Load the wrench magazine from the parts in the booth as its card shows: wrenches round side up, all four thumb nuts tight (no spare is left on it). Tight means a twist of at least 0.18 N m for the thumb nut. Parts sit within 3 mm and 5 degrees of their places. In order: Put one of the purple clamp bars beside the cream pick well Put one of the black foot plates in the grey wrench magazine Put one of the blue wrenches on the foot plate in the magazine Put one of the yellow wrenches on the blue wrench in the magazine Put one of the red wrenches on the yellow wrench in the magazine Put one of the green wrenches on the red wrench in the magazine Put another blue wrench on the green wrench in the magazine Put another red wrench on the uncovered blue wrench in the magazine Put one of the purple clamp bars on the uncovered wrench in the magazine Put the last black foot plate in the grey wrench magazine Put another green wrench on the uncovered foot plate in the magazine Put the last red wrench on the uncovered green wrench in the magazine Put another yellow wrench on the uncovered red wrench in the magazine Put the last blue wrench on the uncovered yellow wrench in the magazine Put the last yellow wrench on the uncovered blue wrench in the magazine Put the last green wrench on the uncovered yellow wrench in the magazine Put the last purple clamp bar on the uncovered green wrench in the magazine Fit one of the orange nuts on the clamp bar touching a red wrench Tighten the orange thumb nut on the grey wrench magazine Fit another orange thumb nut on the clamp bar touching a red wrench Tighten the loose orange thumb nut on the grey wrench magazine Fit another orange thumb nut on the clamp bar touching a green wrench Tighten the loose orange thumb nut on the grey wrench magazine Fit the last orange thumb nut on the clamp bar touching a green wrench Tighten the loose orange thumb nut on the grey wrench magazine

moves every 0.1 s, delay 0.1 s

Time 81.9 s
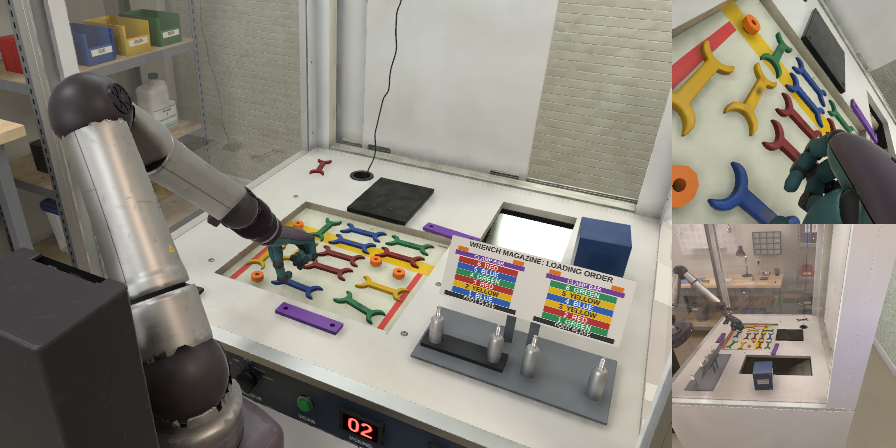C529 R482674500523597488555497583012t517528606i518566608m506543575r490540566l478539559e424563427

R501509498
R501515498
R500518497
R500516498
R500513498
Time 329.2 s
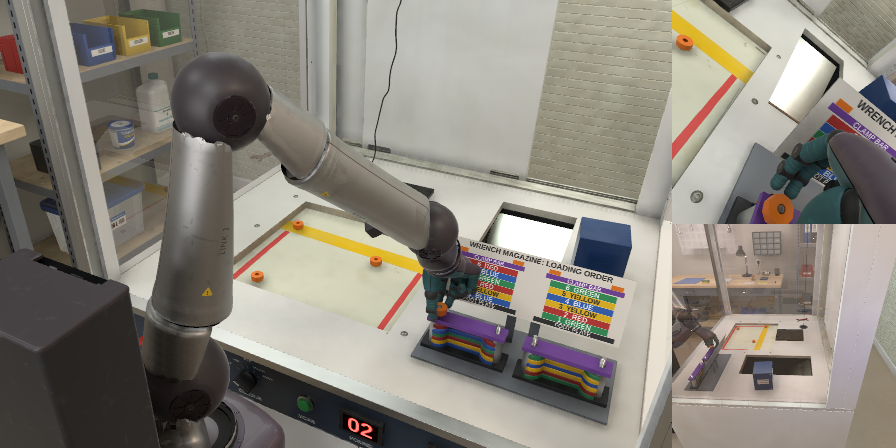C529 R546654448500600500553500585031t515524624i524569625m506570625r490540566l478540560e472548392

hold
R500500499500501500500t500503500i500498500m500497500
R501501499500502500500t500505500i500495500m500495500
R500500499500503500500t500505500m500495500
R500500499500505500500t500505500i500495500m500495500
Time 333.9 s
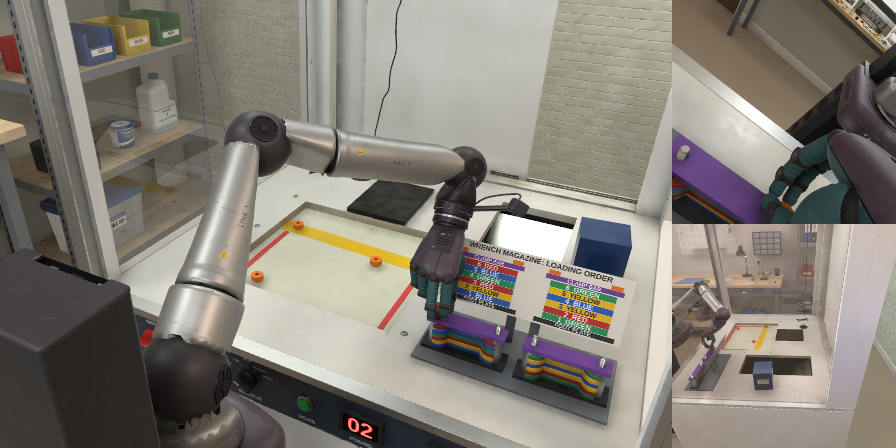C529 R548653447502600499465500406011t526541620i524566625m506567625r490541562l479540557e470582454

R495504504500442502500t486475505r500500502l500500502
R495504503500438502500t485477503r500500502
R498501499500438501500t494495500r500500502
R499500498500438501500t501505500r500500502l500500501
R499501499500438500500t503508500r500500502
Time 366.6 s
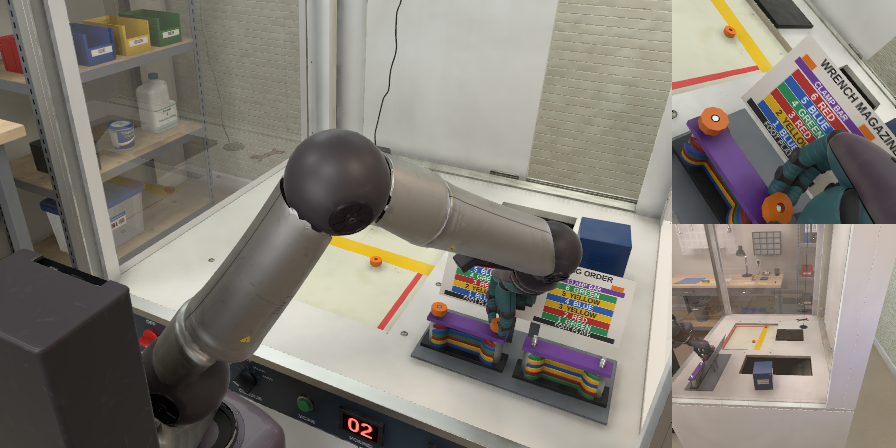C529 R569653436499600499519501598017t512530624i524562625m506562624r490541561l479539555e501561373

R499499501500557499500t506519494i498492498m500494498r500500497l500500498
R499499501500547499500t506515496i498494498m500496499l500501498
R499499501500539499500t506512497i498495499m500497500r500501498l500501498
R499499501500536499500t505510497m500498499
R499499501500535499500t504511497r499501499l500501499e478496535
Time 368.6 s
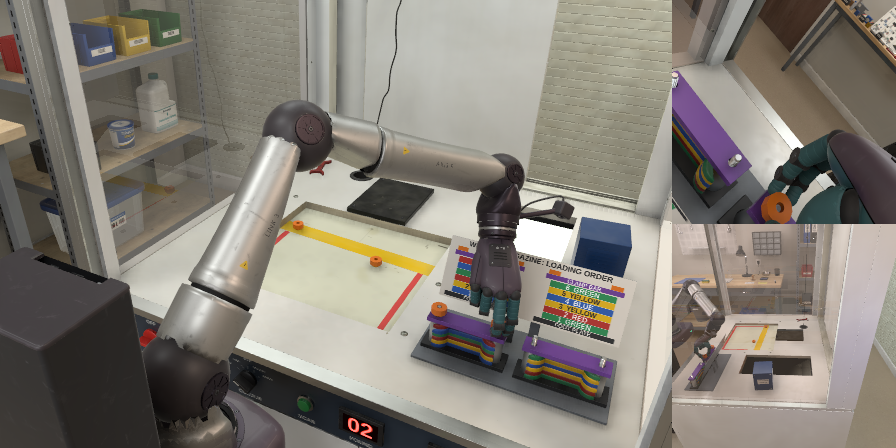C529 R569653436501600500475501403018t514530624i524563625m506563624r490543556l478542551e488575440

hold
R499499499500506501500t505517495i498491497m500495498
hold
hold
R499499499500499500500t504515496i498492498
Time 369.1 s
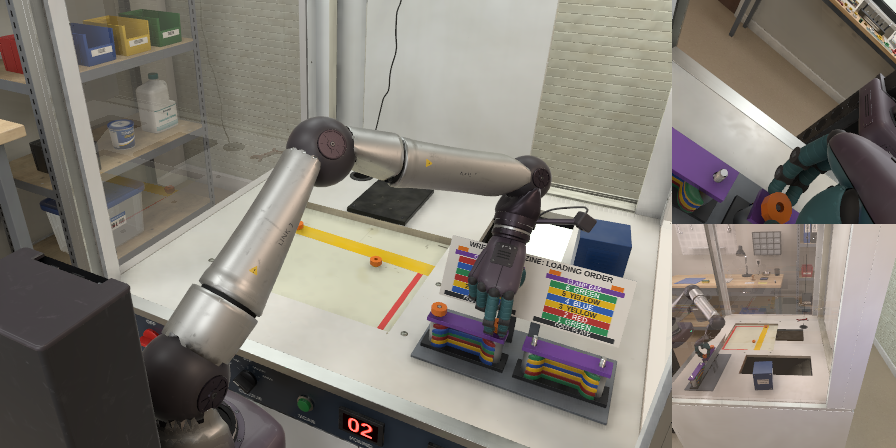C529 R569653436500600500452500412019t515530624i524563625m506563624r490543556l478542551e496581441

R499499498500494500500t501506498i499497499m500498499
R499499498500475500500t500499500i500501500m500501500
R500499498500454500500t500497500i500503500m500503500
R500499499500438500500t500496500i500505500m500505500
R500499499500432500500m500504500
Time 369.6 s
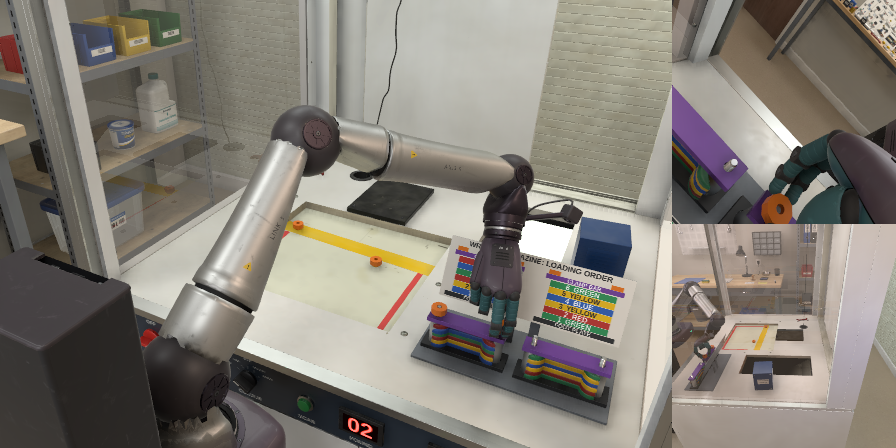C529 R569653436500600501485501401024t515526624i524565625m506565624r490543556l478542551e491577441

R499500500499430500500m500502500e459457467
R499499500500430499500i500501500m500501501r500499502l500499501
R499500501500429499500i500501500r500500503
R499499501500430499500r500500503l500499501
R499500501500436499500r500500503l500500501
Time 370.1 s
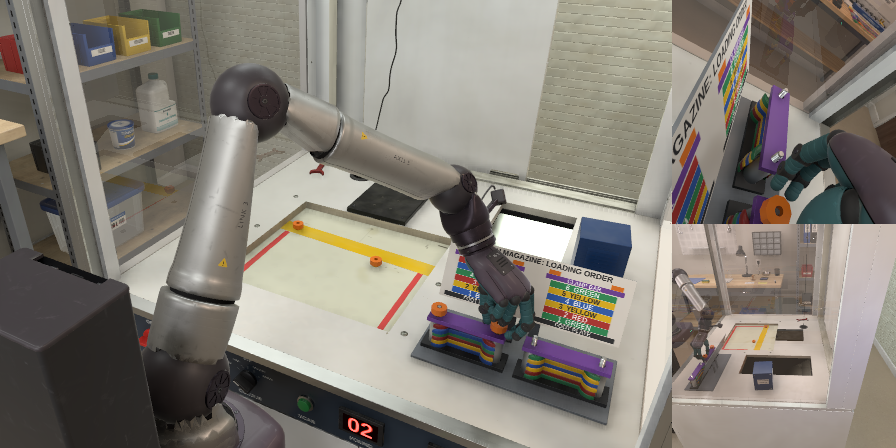C529 R569653436499600500578501437030t515524624i524569625m506568625r490543558l478541552e474559427

R499500501501442499500m501501500r500497504l501499505
R499499501501448499500r500498505
R500498500501455499500r500500502l500499503
R500497499501461499500r500500502l500500502
R500497499501465499500r500500502e516497461
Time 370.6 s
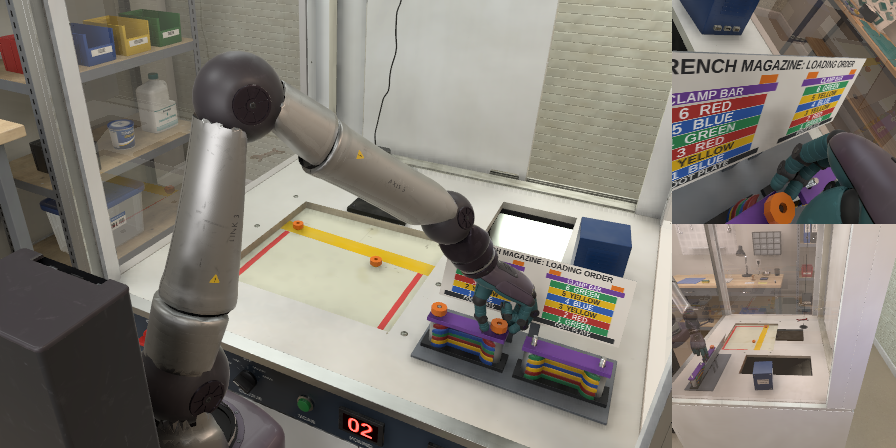C529 R569654436499600499599501513031t515524624i524569625m506569625r490541563l478539556e474551405

R500498499501466499500r500499503l501500502
R500498499501466500500e519502465
R501498499501465500500l500500502
R501498500501464500500
R500498501502460500500
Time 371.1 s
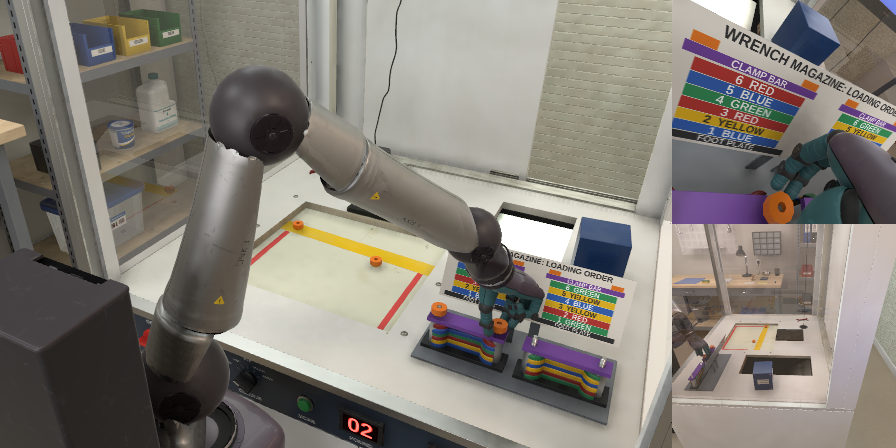C529 R569653436500600498580501561031t515524624i524569625m507569625r490540566l479539559e482551389

R499498500502449500500
R500498500502439501500
R500498500502433501500
R500498499501431501500
R500499499501430501500
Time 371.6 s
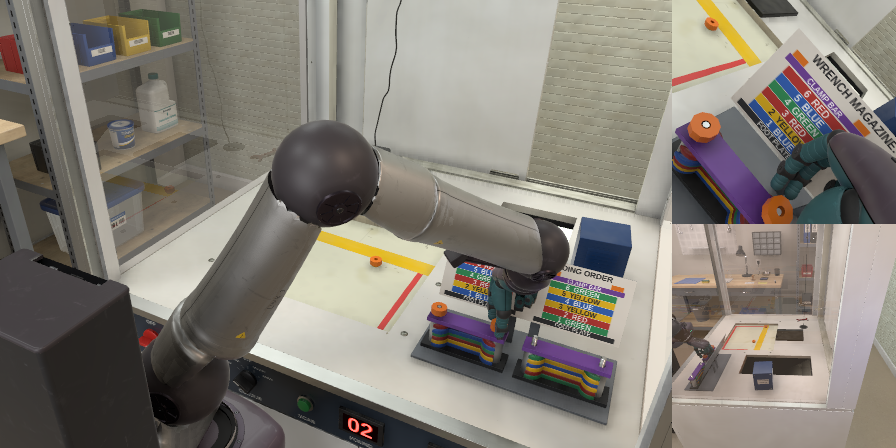C529 R569653437500600499499501600031t515524624i524570625m507569625r490540566l478539560e503562372

R500499498501430501500
R499500498500430501500
R499500498500439501500
R499500499499461501500
R499500499499482501500
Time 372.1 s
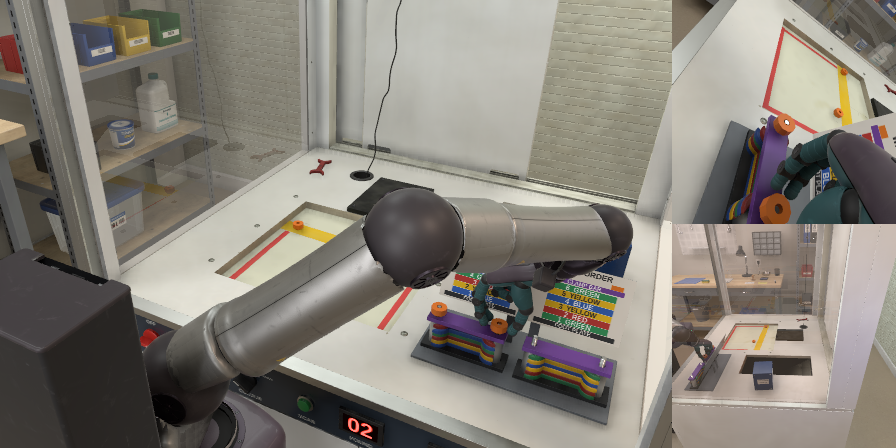C529 R569653436501600501422500562031t515524624i524570625m507569625r490540566l478539560e520577375

hold
hold
hold
Rt500503500i500497500m500497500
R499499499500502500500t500505500i500496500m500495500
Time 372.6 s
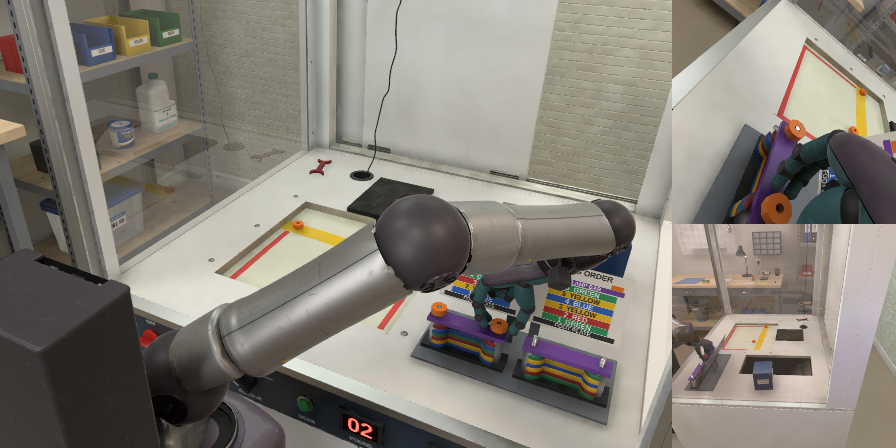C529 R569653436500600500417500555031t515524624i524569625m507569625r490540566l478539560e523580378

R499499499500503500500i500496500
R498498499500507500500t500504500i500496500m500496500
R498499500500525500500t501510498i499496499m500496499r500500499l501500499
R498499500500546500500t503525491i498489496m499489495r500500497l501500498
R498499500500561500500t505537483i497484494m499484492l501500497
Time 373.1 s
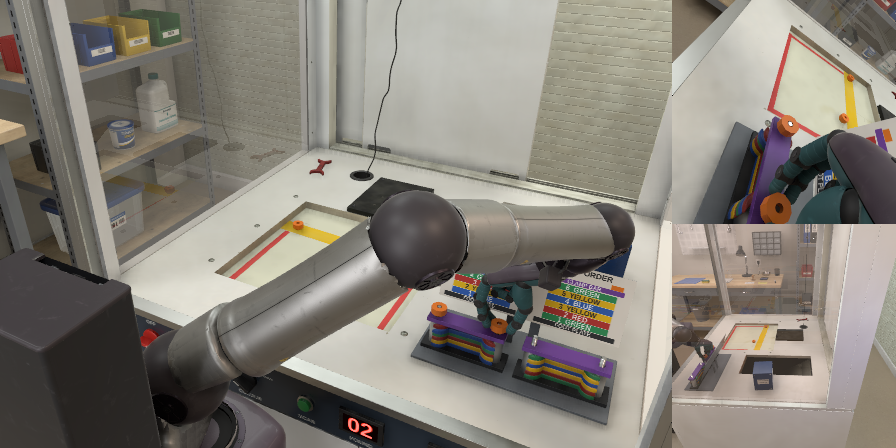C529 R569653436500600499434500575019t514529624i524564625m506563625r490540565l479539559e519576374

R498498501501567500500t505532486i498486495m499487494r500500497
R499498501501570499500t505532486i498484495m499486494r500500497l500500498
R499498501501570499500t505530488i498485495m499487495r500500497l500500498
R499499501500569499500t505527490i498488496m500489496r500500497l500500498
R499499500500567499500t505522492i498491497m501492497r500500497l501501498
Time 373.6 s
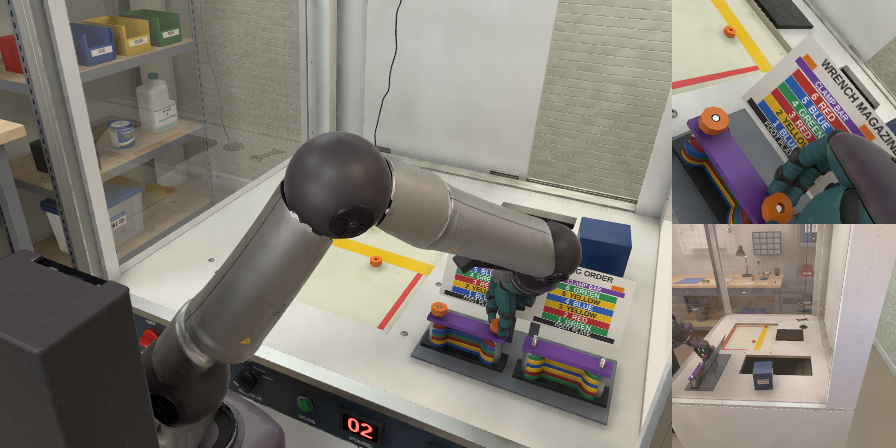C529 R569653436499600499519501598017t513530624i524562625m505562624r490540561l479540555e501561372

R499499500500558499500t504515495i499495498m501496498l500501498
R499499500501547499500t504512497i499496499m500497499r500501497l500501498
R499499501500539499500t503510498i499496499l500500498
R499499501500536499500t504514496i499494498m500495498l500501498
R499499501500534499500t503517495i498492498m500493498r499501499e477496537
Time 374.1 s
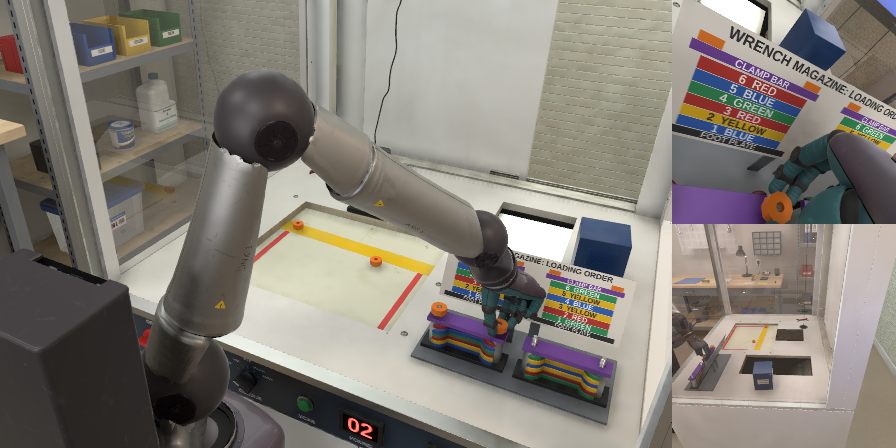C529 R569653436499600500582501557019t514529624i524564625m506563625r490541557l479541552e483551387

R499499501500534499500t504518494i498491497m500493497e480498535
R499499501500534500500t504521493i498490497m500491497r499502499
R499499501499534500500t504520493
R500499501499540500500e485507543
R500499501499547499500
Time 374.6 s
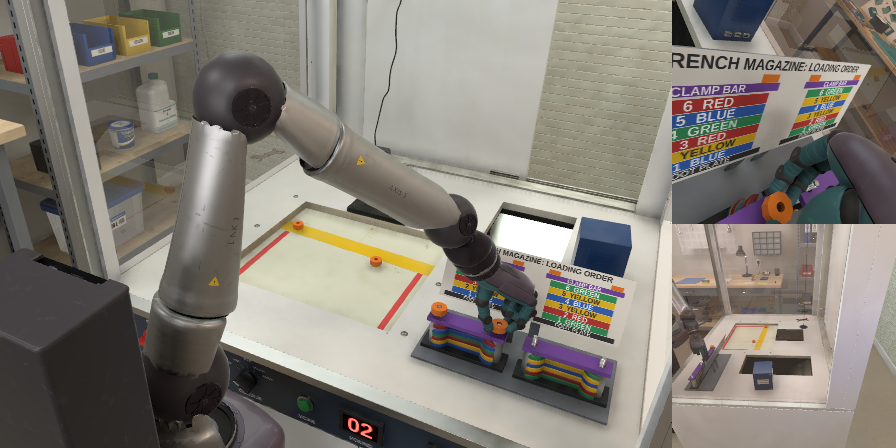C529 R568653436499600501600501502018t514530624i524564625m506563625r490543556l478542551e474551406

R500499500499554499500
R500499500498561499500
R501499500498566499500
R500499500498569500500
R500499500499570500500t504519494i498491497m500493497
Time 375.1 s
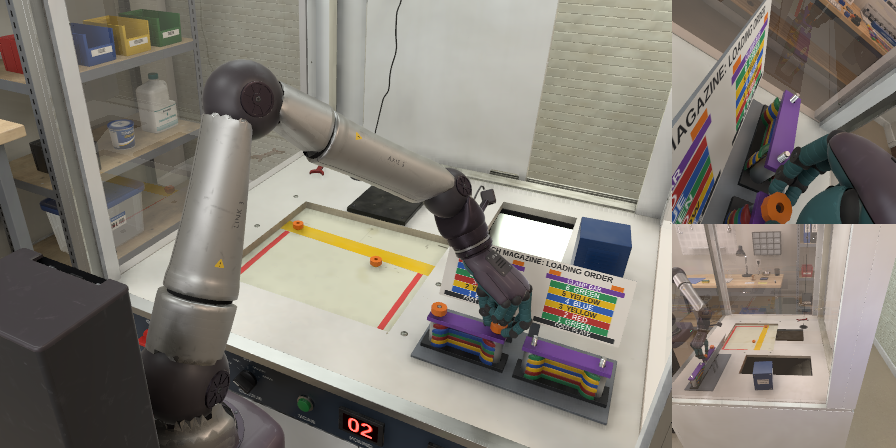C529 R569653436500600501564500423018t514530624i524563625m506562625r490543556l478542551e474561429

R500499499499570500500e539542539
R500499499500570500500
R499499499500570501500t504518495i499492498
R499499500500561501500
R499499500499539502500m500494498
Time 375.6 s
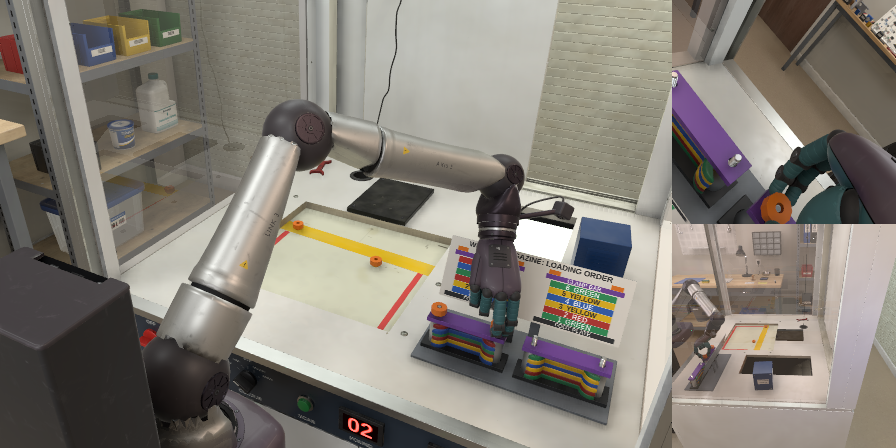C529 R569653436501600501475501403019t514529624i524563625m506562625r490543556l478542551e488575440

Rt503517495
R499499499500506501500t503515496i498493498m500495498
Rt503513496
Rt503512497i499494498m500496498
Rt502510497i499495498
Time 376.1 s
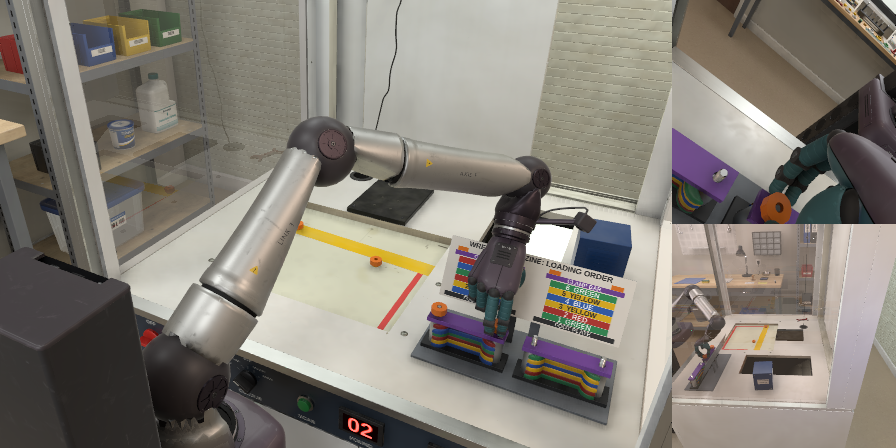C529 R569653436500600500452500412019t515529624i523564625m506563625r490543556l478542551e496581441

R499499499500499500500t501504499i500498499m500499499
R499499499500496500500t500499500i500501500m500501500
R500499499500479500500t500498500i500503500m500503500
R500499498500458500500t500496500i500505500m500505500
R500499499500441500500t500496500i500505500m500506500r500499504l500499503
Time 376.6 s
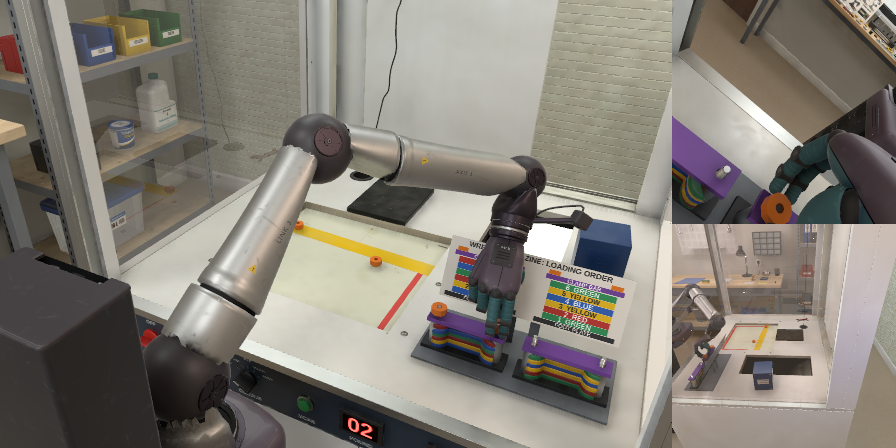C529 R569653436500600500472500404025t515526624i524567625m506566625r490543556l478542551e492578441

R499499500500433500500t500496500
R499499500500430499500t500499500r501497504l501498506
R499499500500429499500r500499505
R499499500500429499500r500499505l500500503e472460450
R499500501500430500500r500500504l500500502
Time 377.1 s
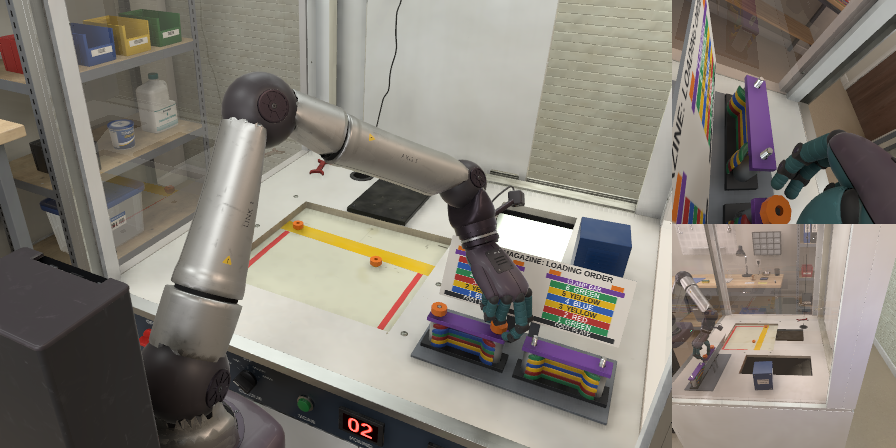C529 R569653436499600500559501419032t515523624i524570625m506570625r490540562l479539557e477564433

R499500501500435499500
R499500501501440499500
R499499500501446499500r500500501l500500501
R500498499501454499500
R500497499501460499500
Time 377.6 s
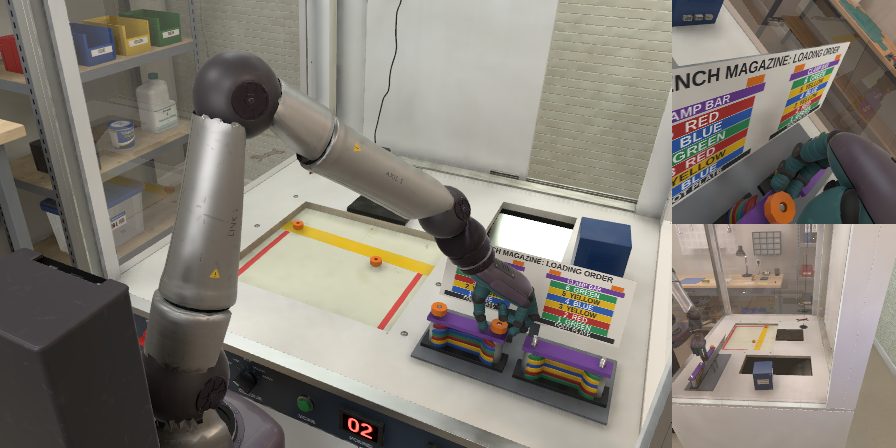C529 R568654436499600499600501505032t515523624i524570625m506570625r490540566l478539559e474551406

R500497499501464499500e515496460
R500498499501466499500
R500498499501466499500e518502465
R500498499501465500500
R500498500501464500500
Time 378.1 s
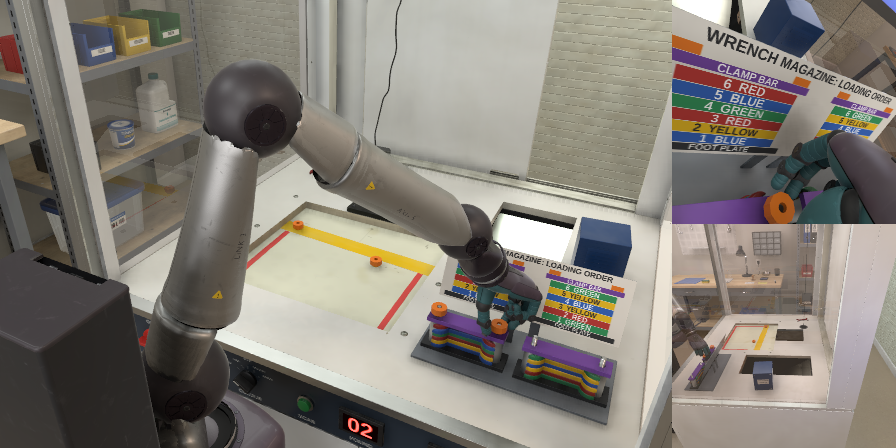C529 R568654436499600499587501550032t515523624i524570625m506570625r490540566l478540559e480550393

R501498500502462500500
R500498500502452500500
R500498500502441500500
R501498500502434500500
R501498499502431501500
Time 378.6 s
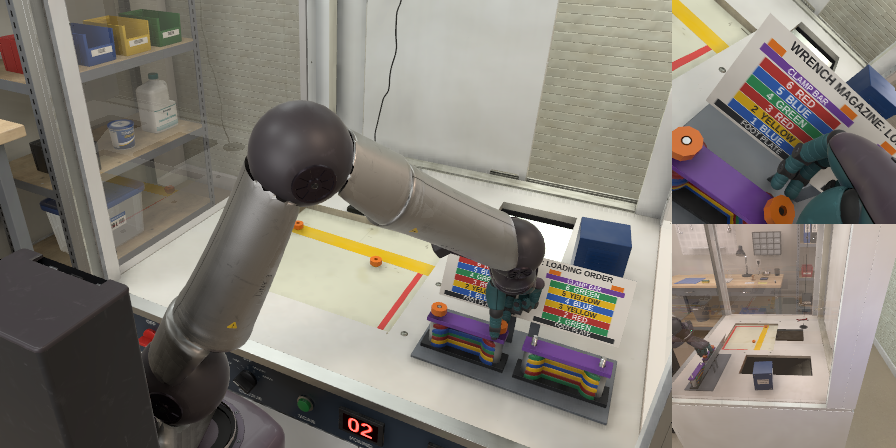C529 R568653437500600499534501594032t515523624i524570625m506570625r490540566l478540559e493556377

R500499499501430501500
R500500498500430501500
R500500498500430501500
R500500498500436501500
R499501498500456501500
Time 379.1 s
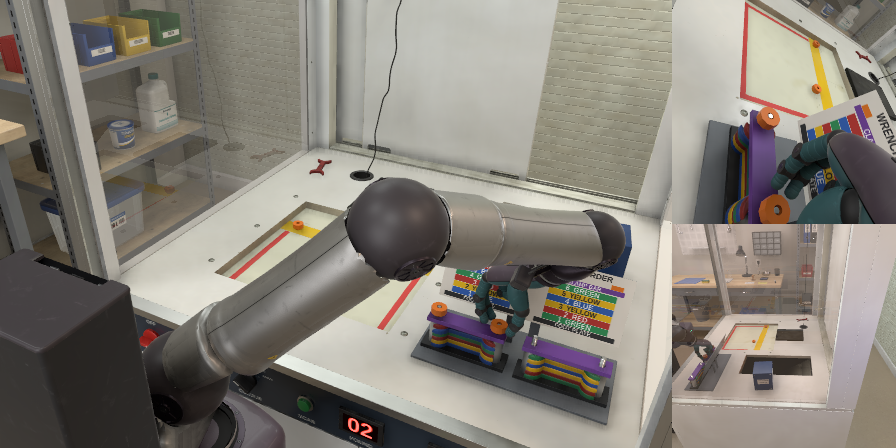C529 R569653437501600500436500576032t515523624i524570625m506570625r490540566l478540559e516573372

R499500499499478501500
hold
hold
hold
hold
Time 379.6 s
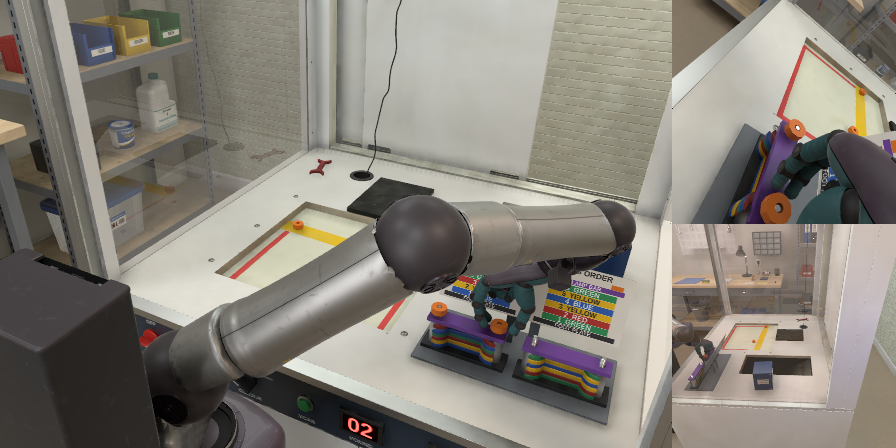C529 R569653436500600500417500555032t515523624i524570625m506570625r490540566l478540559e523580377

Rt500501500
R498499499t500505500i500496500m500496500
R498498498500502500500
Rt500505500i500496500m500496500
R498498499500506500500t500499500i500496500m500496500
R498499500500525500500t501504499i499500500m500499500
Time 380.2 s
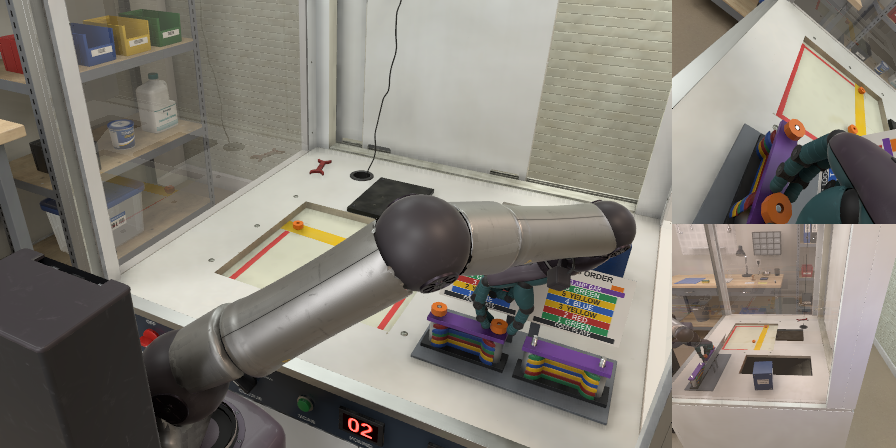C529 R569653436500600500417500556024t515527625i524566625m506566625r490540566l478540559e523580377

R498499500500546500500t502519494i499493498m500493497r500500498l501500499
R498499499500562500500t504534486i498487495m499487494r500500497l501500497
R498499500501568500500t506539481i498482493m499484492
R498498501501570499500t507537483r500500497l501500497
R498498501500570499500i497483494m500484493r500500497
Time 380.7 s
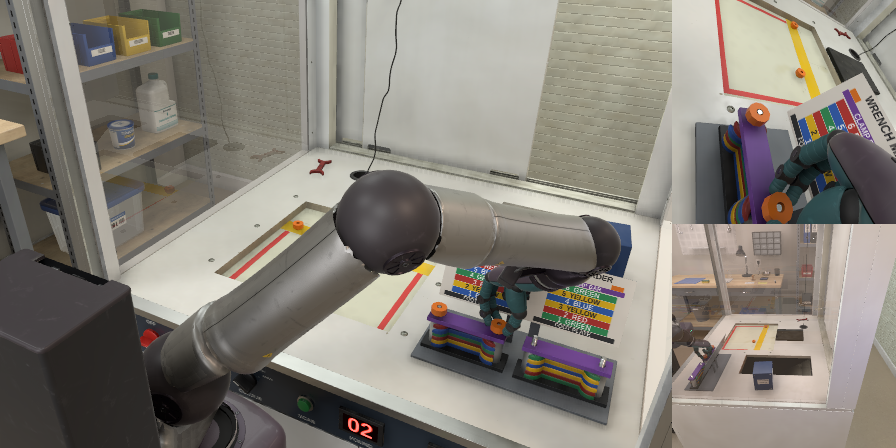C529 R569654436499600499478500597017t513531623i524563624m505563624r490540563l479540557e506565371

R498499501500569499500t507535485i497484495m500486494l500500498
R498499501500567499500t507530488i497487496m500488496r500500497l500500498
R499499500501558499500t506524491i498491497m500492497l500500498
R499499501501547499500t506519494i498493498m500494498r500501497l500501498
R499499501500539499500t505514496i499495498m500496498l500501498
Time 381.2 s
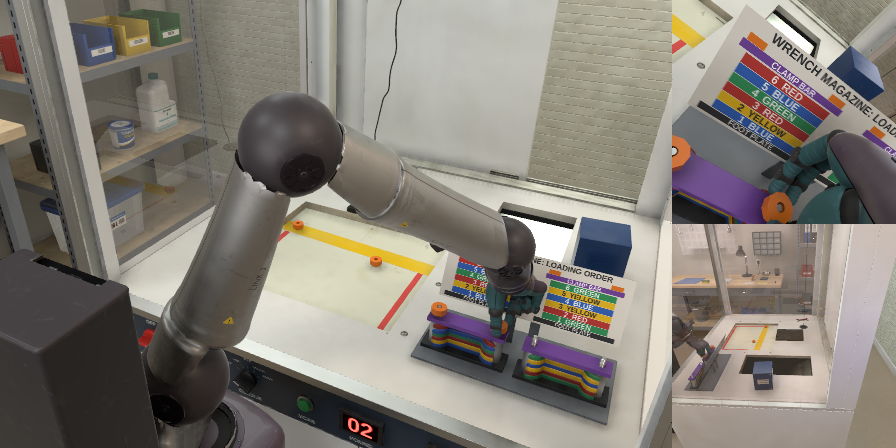C529 R569653436499600499562501578018t513531624i524563625m506563624r490540559l479540554e488553380

R499499501500536499500t505512497i499495499m500496499
R499499501500535499500t504512497r499501499l500501499e477496537
R499499501500534499500t504517495i498492498m500494498l500501499
R499500501500534500500t505520494i498490497m500492497r500501499e483501535
R499500501500534500500i498489497m500491497r500501499
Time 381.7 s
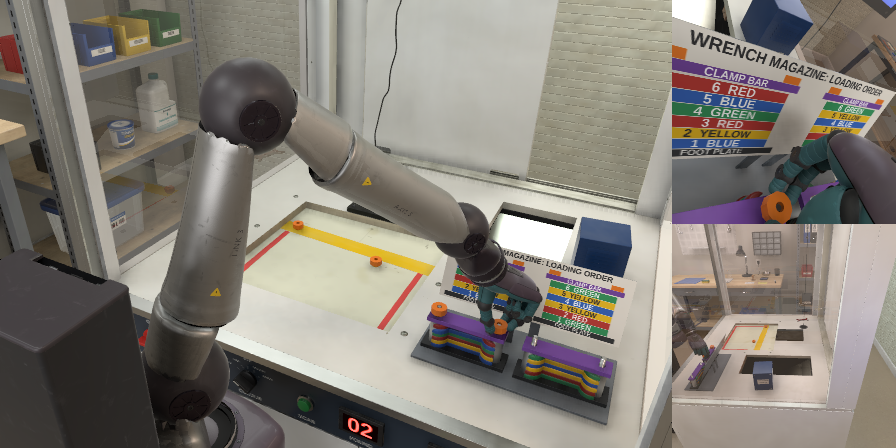C529 R569653436499600500594501534019t514530624i524564625m506564625r490541557l478541551e478550396

R500500501499540500500r500502499
R500500501499547499500t504519494
R500500501498555499500t504518495i498490497m499492497
R500499500499561499500t504517495i498491497m499493497e500522555
R500499500499566499500t503516496m500494498
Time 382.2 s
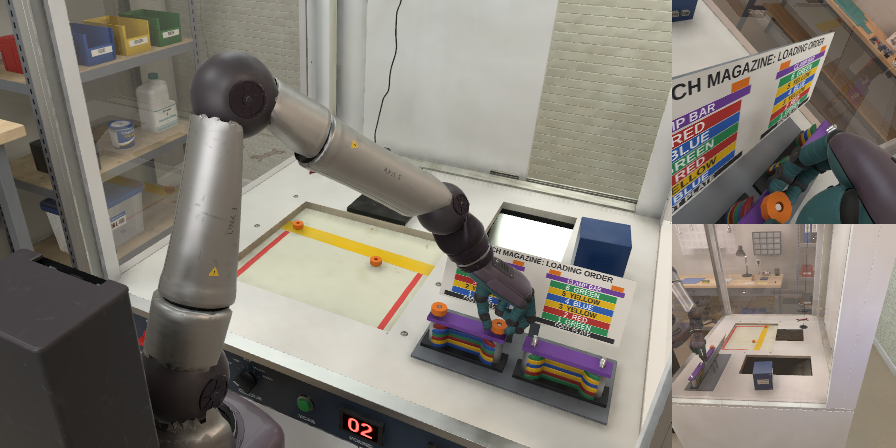C529 R568653436499600501596501472018t515530624i524564625m506563625r490543556l478542551e472553415

R500499500499569500500t503515496i499492498m500495499
R500500500499570500500t503515496i499493498m500496499
R500500499499570500500t503513496i499494498
R500500499499570501500t503511497i499495499m500497499
R499500499499570501500t503509498i499496499m500498499
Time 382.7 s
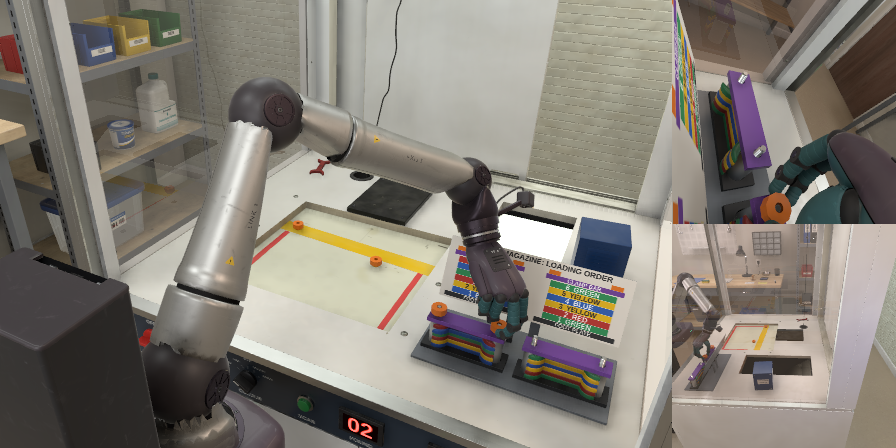C529 R569653436501600501517501401019t515530625i524564625m506563625r490543556l478542551e484572439

R499500499500561501500
R499500499500539501500
R499500499500519501500
R499500499500506501500
hold
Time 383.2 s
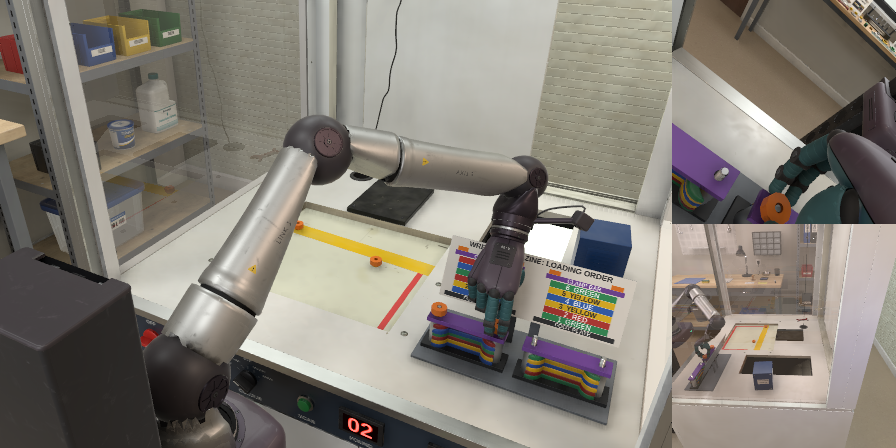C529 R569653436501600500454500411020t515529625i524564625m506563625r490543556l478542551e495581441

Rt502510497
Rt502509498i499496499
R499500498500499500500t501504500i500498500m500499500
R499500499500497500500t500499500i500501500m500501500
R500499499500480500500t500497500i500503500m500503500
R500500499500458500500t500496500i500505500m500505500e471476495
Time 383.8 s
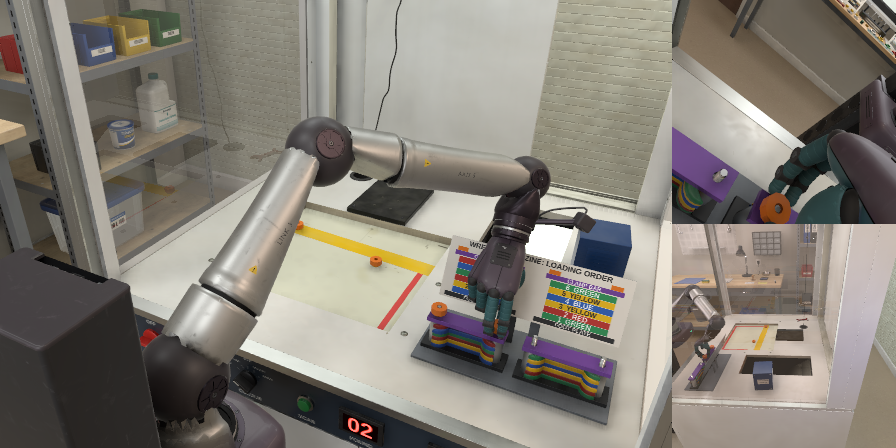C529 R568653436500600500454500411021t515528625i524564625m506563625r490543556l478542551e495581441

R500499499500440500500t500495499i500505500m500506500r500498504l500499503
R499499500500432500500t500497499i500503500r500499503
R499498500500430500500t500499500r500498507l501498506
R499499501500430499500t500501500m501501500
R499499501500430499500r500500504l500500503
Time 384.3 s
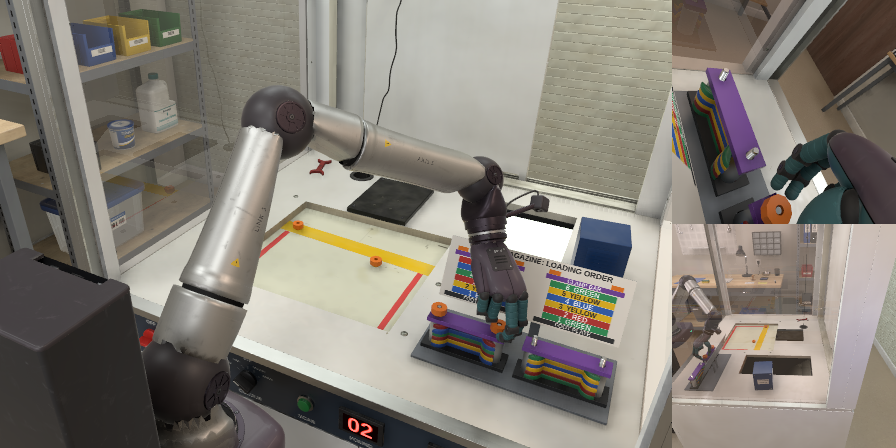C529 R569653436499600500531501405032t515523624i524570625m506570625r490541560l478540555e480567436

R499499501500430499500r500500502l500500502
R499499501500434499500r500500502
R499499500501440499500
R499499500501446499500l500500501
R500499499501454499500
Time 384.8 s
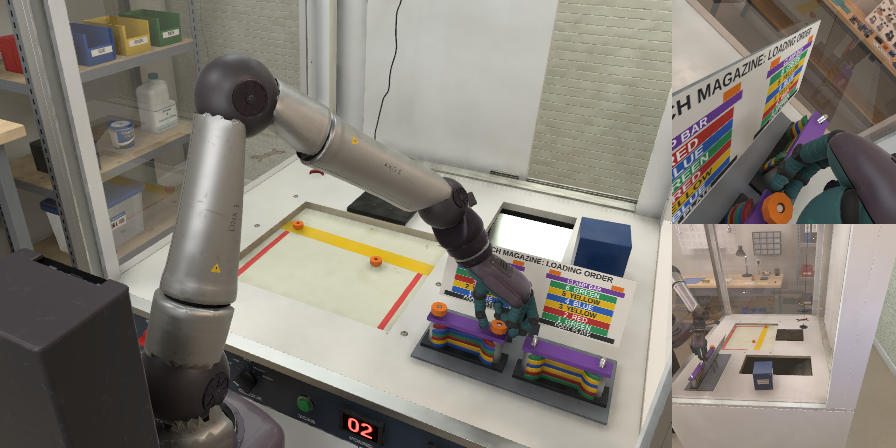C529 R568654436498600500599502483031t515524624i524570625m507570625r490541565l478539559e473552410

R500498499501460499500
R500498498501464499500
R501497498501466499500e517498461
R501497498501466499500e518501464
R501498500501465499500
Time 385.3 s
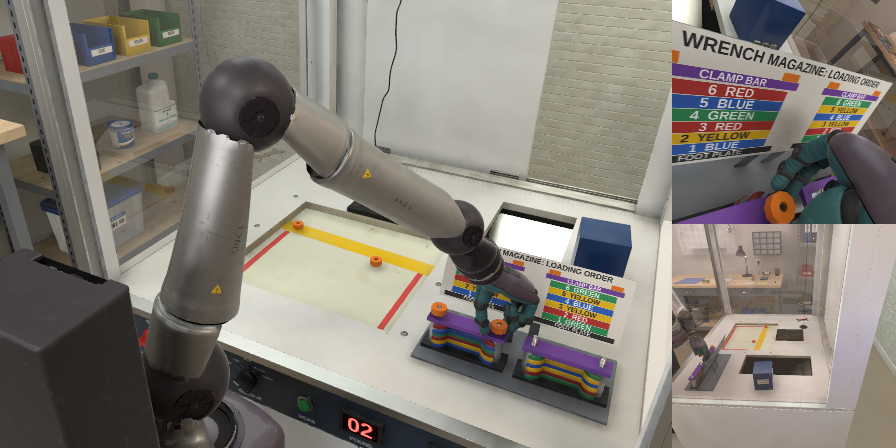C529 R568654436499600499591501541031t515524624i524570625m507570625r490541565l478539559e480550393

R500498500501464500500
R501498500502462500500
R500498500502452500500
R500498500502441500500e545524462
R500497500502433500500
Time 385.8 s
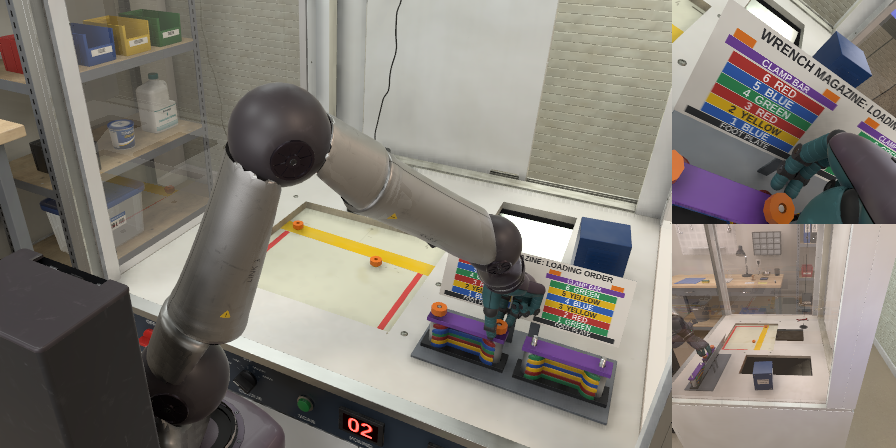C529 R568654436500600498559502581031t515524624i524570625m507570625r490541565l478539559e489554380

R500498500502431501500
R500499499501430501500
R500499498501430501500
R500499498500430501500
R500500498500436501500
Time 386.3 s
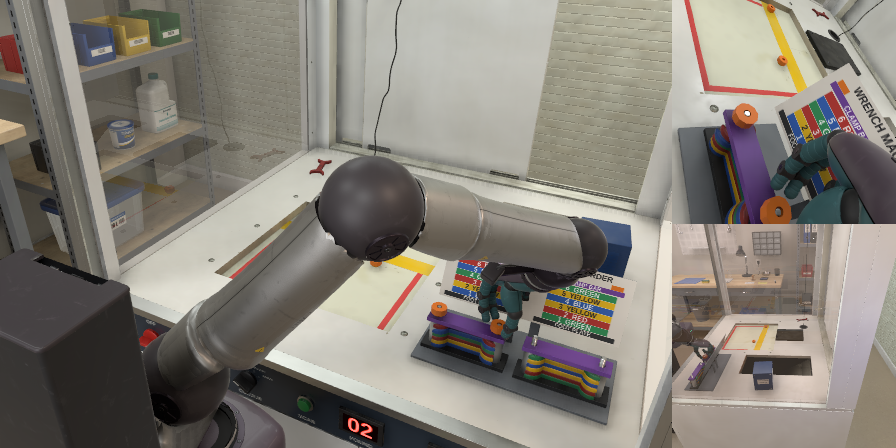C529 R569653437501600500462500592031t515524624i524570625m507570625r490541565l478539559e511569372

R499500498499456501500
R499500498499478501500
hold
hold
hold
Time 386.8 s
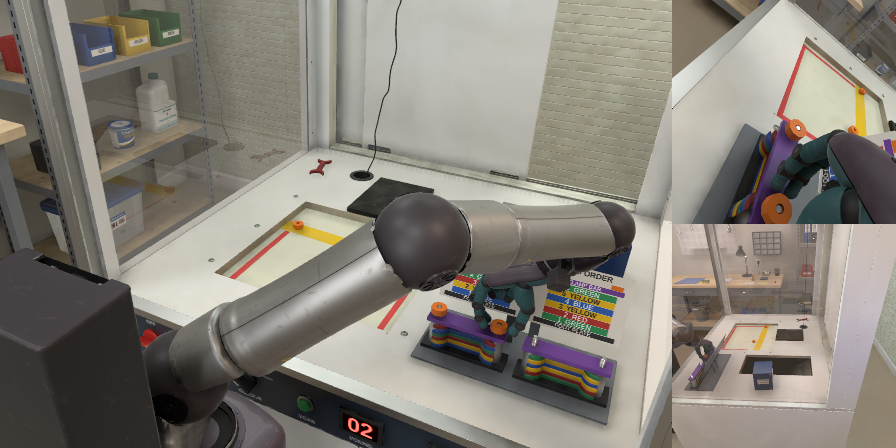C529 R569653436500600500417500555031t515524624i524570625m507570625r490541565l478539559e523580378

Rt500501500i500499500
R499499501500501500500t500505500i500495500m500496500
R498499501500502500500
Rt500504500i500495500m500496500
R498499500500506500500t500499500i500497500m500496500
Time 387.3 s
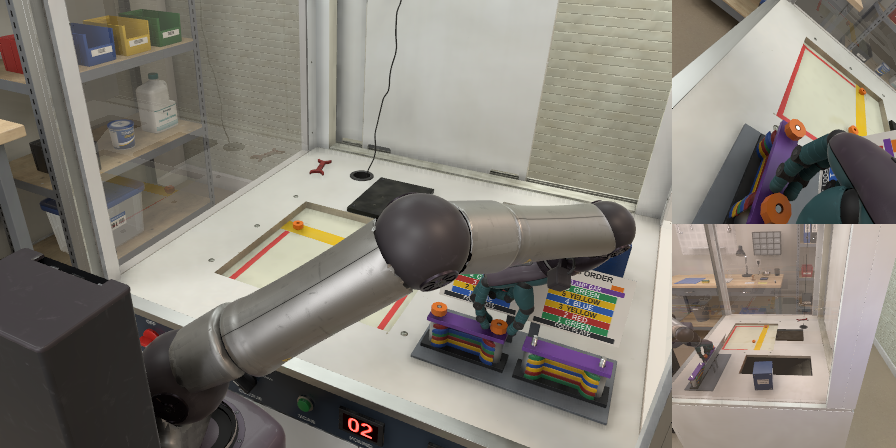C529 R569654436500600500417500556025t515526624i524566625m507567625r490541565l478539559e523580378

R498499499500525500500t501510498i499496499m500497499l501500499
R498499499500546499500t502525491i498489496m499491496r500500498l501500498
R498498499500562499500t504538483i497483493m499486493r500500497l501500497
R498498500500568500500t506535484
R499498501501570500500t507534485i498483493m499486494r500500497l500500498
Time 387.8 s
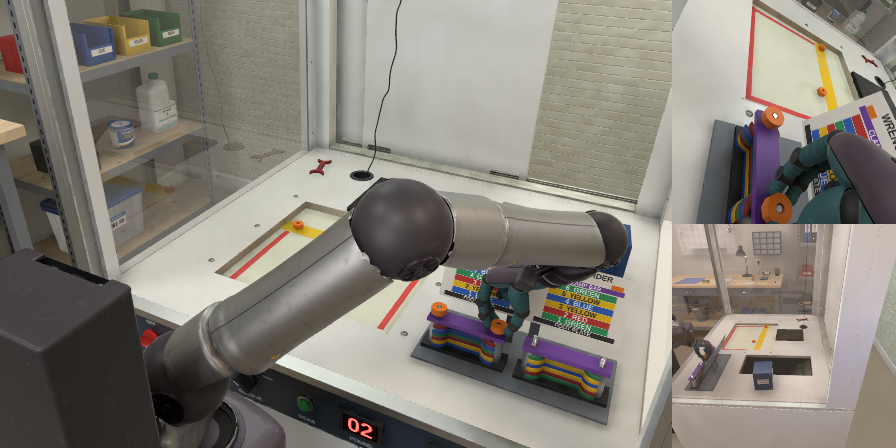C529 R569654436500600499458501591018t513530623i523562625m506563624r490541563l479539557e511568371

R499498501501570499500t507532487i498484494m499487495r500500497l500500498
R499499501501569499500t506528489i498486495m500489496l500500498
R499499501500567499500t506523492i497490497m501493497r500500497l501501498
R499499501500557499500t506517495i498493498m501496498l501501498
R499499501500547499500t506514497i498494499m500497499r500501497l500501498
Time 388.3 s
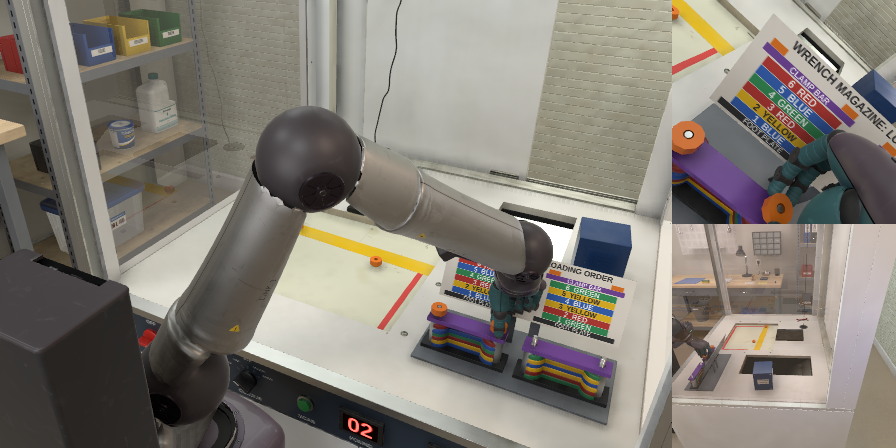C529 R569654436499600499548501588017t512530624i524562625m506562624r490541560l479540554e492555377

R499499501500539499500t505511497i499495498m500497499l500500498
R499499501500536499500i499494498l500501498e475493537
R499500501500535499500r499501499l500501499
R499500502500534499500t505515495i498491497m500495498e480499536
R499499502500534499500t505522493i498488496m499492497r500502499
